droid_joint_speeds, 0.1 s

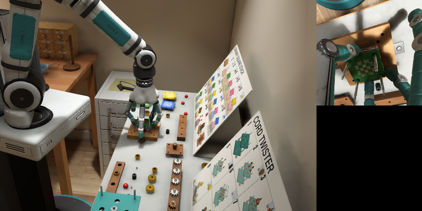R joints -33 6 129 0 45 0, 389 212 47, 1 0 -100, 85 53 1, 57, tips 0 -37 147, 89 -28 145, 21 29 147, -22 30 147, -90 -29 145. Torso joints 540. Base. Camera 748 -686 658, -28 82 -49, 94 34 3

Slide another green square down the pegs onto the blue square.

[0.00, 0.00, 0.00, 0.00, 0.00, 0.00, 0.60, 0.000, -0.042, 0.000, 0.019, -0.010, -0.009, 0.023, 0.023, 0.000, -0.022, 0.038, 0.000, -0.024, 0.000, -0.012, 0.000, 0.000, 0.000, 0.00]
